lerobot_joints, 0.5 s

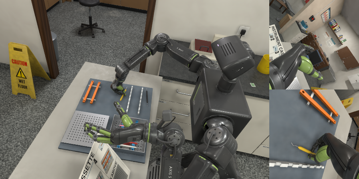R joints 96 38 -115 89 80 -75 64, 499 -238 894, -47 -9 -88, 86 -27 -44, 1, tips 18 23 126, 20 42 116, 6 36 72, -9 33 68, -19 34 62. L joints 46 50 5 136 36 -87 127, 469 302 1334, 83 -56 3, -56 -82 10, 96, tips 15 12 123, 21 -106 124, 4 -106 125, -13 -107 122, -28 -104 102. Torso joints 438. Base. Camera 355 696 1839, 5 -72 -69, -98 -15 9
{"right_j1.pos": 96.3, "right_j2.pos": 37.9, "right_j3.pos": -115.0, "right_j4.pos": 88.7, "right_j5.pos": 80.2, "right_j6.pos": -74.7, "right_j7.pos": 64.2, "right_grip.pos": 1, "right_thumb_x.pos": 17.9, "right_thumb_y.pos": 22.8, "right_thumb_z.pos": 125.6, "right_index_x.pos": 19.7, "right_index_y.pos": 41.6, "right_index_z.pos": 115.7, "right_middle_x.pos": 6.0, "right_middle_y.pos": 35.5, "right_middle_z.pos": 71.9, "right_ring_x.pos": -9.2, "right_ring_y.pos": 33.2, "right_ring_z.pos": 67.8, "right_little_x.pos": -19.3, "right_little_y.pos": 33.9, "right_little_z.pos": 61.7, "left_j1.pos": 46.2, "left_j2.pos": 50.2, "left_j3.pos": 4.7, "left_j4.pos": 136.5, "left_j5.pos": 36.3, "left_j6.pos": -86.9, "left_j7.pos": 127.4, "left_grip.pos": 100, "left_thumb_x.pos": 15.0, "left_thumb_y.pos": 12.0, "left_thumb_z.pos": 123.1, "left_index_x.pos": 21.1, "left_index_y.pos": -105.6, "left_index_z.pos": 124.2, "left_middle_x.pos": 4.0, "left_middle_y.pos": -106.2, "left_middle_z.pos": 125.3, "left_ring_x.pos": -12.6, "left_ring_y.pos": -106.9, "left_ring_z.pos": 121.5, "left_little_x.pos": -28.1, "left_little_y.pos": -104.4, "left_little_z.pos": 102.2, "t1.pos": 438.2, "forward.pos": 0.0, "left.pos": 0.0, "turn_left.pos": 0.0}

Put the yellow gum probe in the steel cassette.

{"right_j1.pos": 98.2, "right_j2.pos": 38.1, "right_j3.pos": -115.0, "right_j4.pos": 89.4, "right_j5.pos": 81.5, "right_j6.pos": -75.9, "right_j7.pos": 63.9, "right_grip.pos": 0, "right_thumb_x.pos": 20.6, "right_thumb_y.pos": 29.7, "right_thumb_z.pos": 124.6, "right_index_x.pos": 19.7, "right_index_y.pos": 41.8, "right_index_z.pos": 116.2, "right_middle_x.pos": 6.1, "right_middle_y.pos": 35.4, "right_middle_z.pos": 72.4, "right_ring_x.pos": -9.5, "right_ring_y.pos": 33.7, "right_ring_z.pos": 66.5, "right_little_x.pos": -18.5, "right_little_y.pos": 34.2, "right_little_z.pos": 61.8, "left_j1.pos": 46.2, "left_j2.pos": 50.2, "left_j3.pos": 4.8, "left_j4.pos": 136.5, "left_j5.pos": 36.4, "left_j6.pos": -86.9, "left_j7.pos": 127.4, "left_grip.pos": 100, "left_thumb_x.pos": 15.0, "left_thumb_y.pos": 11.9, "left_thumb_z.pos": 123.1, "left_index_x.pos": 21.1, "left_index_y.pos": -105.6, "left_index_z.pos": 124.2, "left_middle_x.pos": 4.0, "left_middle_y.pos": -106.2, "left_middle_z.pos": 125.3, "left_ring_x.pos": -12.6, "left_ring_y.pos": -106.9, "left_ring_z.pos": 121.5, "left_little_x.pos": -28.2, "left_little_y.pos": -104.4, "left_little_z.pos": 102.2, "t1.pos": 438.2, "forward.pos": 0.1, "left.pos": 0.0, "turn_left.pos": 0.0}
